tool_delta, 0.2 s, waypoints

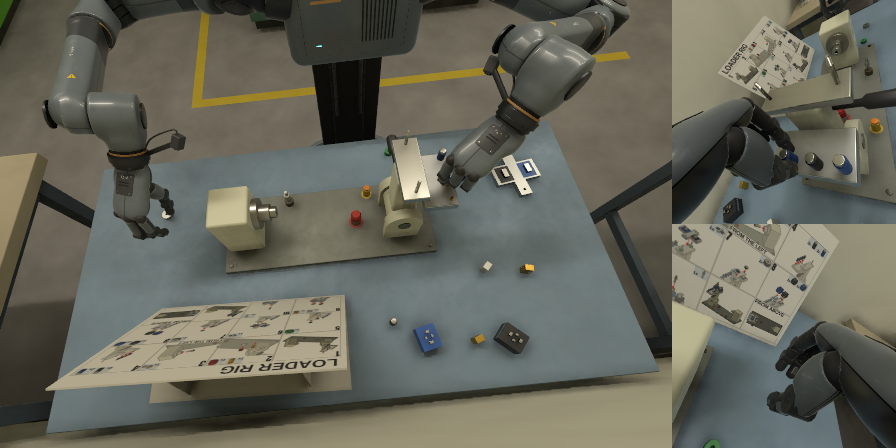R -394 608 279, 0 100 0, -24 0 -97, 29, tips 17 24 124, 26 69 125, 6 70 125, -13 40 66. L 190 545 322, -7 100 -1, 75 6 66, 1, tips 17 -33 124, 24 -58 125, 6 -44 64, -14 -43 56. Base. Camera 752, -5 92 40, 100 5 0

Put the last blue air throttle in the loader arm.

R500500500500500500501t500500500m500500500r500500500 L500500503500500500499t503485495i499515494m500500500r500500500
